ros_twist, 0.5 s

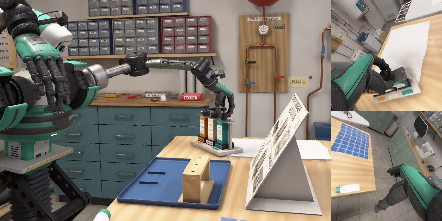R 426 -421 336, 0 0 -100, 91 -43 0, 96, tips 15 -12 123, 21 106 124, 4 106 125, -13 107 122, -28 104 102. L 590 439 161, 1 0 -100, -57 -82 -1, 25, tips 15 -25 124, 23 -64 126, 7 -66 124, -10 -43 56, -22 -42 51. Camera 964 -1091 435, -38 91 -16, 93 38 -2

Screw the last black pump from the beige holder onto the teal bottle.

right_twist: {linear: {x: 0.000, y: 0.000, z: 0.000}, angular: {x: 0.00, y: 0.00, z: 0.00}}
right_gripper: {position: 0.096}
right_thumb: {thumb_x: 0.000, thumb_y: 0.000, thumb_z: 0.000}
right_index: {index_x: 0.000, index_y: 0.000, index_z: 0.000}
right_middle: {middle_x: 0.000, middle_y: 0.000, middle_z: 0.000}
right_ring: {ring_x: 0.000, ring_y: 0.000, ring_z: 0.000}
right_little: {little_x: 0.000, little_y: 0.000, little_z: 0.000}
left_twist: {linear: {x: 0.000, y: 0.001, z: 0.011}, angular: {x: -0.01, y: 0.01, z: 0.00}}
left_gripper: {position: 0.030}
left_thumb: {thumb_x: -0.001, thumb_y: 0.042, thumb_z: 0.010}
left_index: {index_x: 0.003, index_y: -0.025, index_z: 0.006}
left_middle: {middle_x: 0.000, middle_y: -0.021, middle_z: 0.006}
left_ring: {ring_x: 0.000, ring_y: 0.000, ring_z: 0.000}
left_little: {little_x: 0.000, little_y: 0.000, little_z: 0.000}
